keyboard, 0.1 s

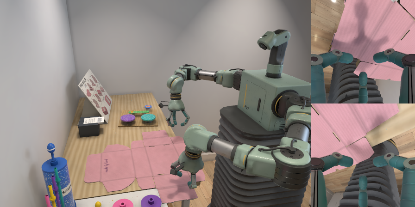R 115 601 1144, 4 97 -25, 78 13 62, 43, tips 0 -29 132, 26 15 132, -26 15 132. L 123 627 743, -5 96 27, -93 -14 34, 44, tips 0 30 133, 25 -15 133, -26 -15 133. Base. Camera 677, 0 38 93, 100 1 0

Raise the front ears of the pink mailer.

R> f9 s1 L> d11 f3 w9
